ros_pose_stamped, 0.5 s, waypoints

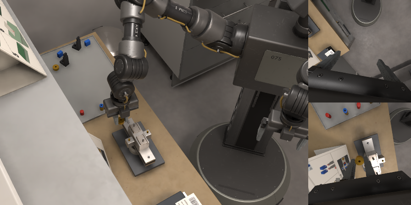R 409 -533 160, 0 -1 -100, -61 79 -1, 25. L 457 -20 342, 0 0 -100, 0 100 0, 110. Base. Camera 1225 -267 1502, -56 -11 -82, -25 97 5
right_pose: {position: {x: 0.4087, y: -0.5335, z: 0.1597}, orientation: {x: 0.324, y: -0.946, z: 0.005, w: 0.001}}
right_gripper: {position: 0.0253}
left_pose: {position: {x: 0.4570, y: -0.0199, z: 0.3422}, orientation: {x: 0.000, y: 1.000, z: 0.001, w: 0.000}}
left_gripper: {position: 0.1100}
base: {forward: 0.0000, left: 0.0000, turn_left: 0.000}

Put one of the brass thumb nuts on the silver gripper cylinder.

right_pose: {position: {x: 0.4687, y: -0.4266, z: 0.1749}, orientation: {x: 0.355, y: -0.935, z: 0.002, w: -0.001}}
right_gripper: {position: 0.0125}
left_pose: {position: {x: 0.4570, y: -0.0198, z: 0.3422}, orientation: {x: 0.000, y: 1.000, z: 0.000, w: 0.000}}
